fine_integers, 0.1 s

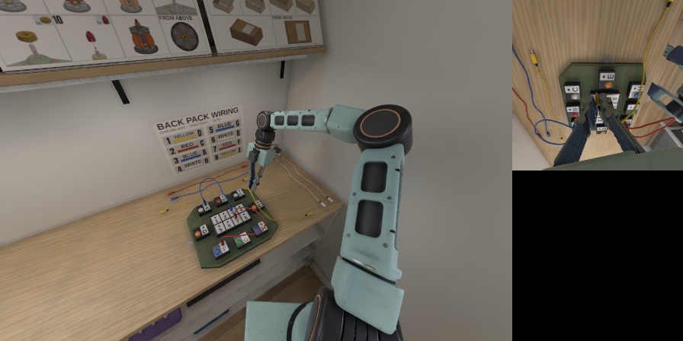R 509 175 142, -24 21 -95, -66 -75 0, 11. Head 2 42. Camera 4 138 684, 74 3 -67, 4 -100 0
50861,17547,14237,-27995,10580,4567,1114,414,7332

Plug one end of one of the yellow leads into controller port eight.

47529,18210,13437,-26362,11591,6534,3,409,7307
